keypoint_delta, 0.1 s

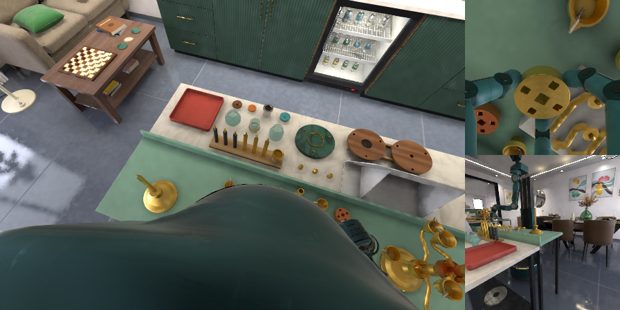R 399 809 33, 2 100 -8, -99 3 10, 53, tips 0 -35 152, 29 17 152, -32 18 152. Base. Camera 1651, 0 89 46, 100 0 0

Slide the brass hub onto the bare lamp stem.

R470470531486500494515499482t500516495i480488491m522487491 B500500500
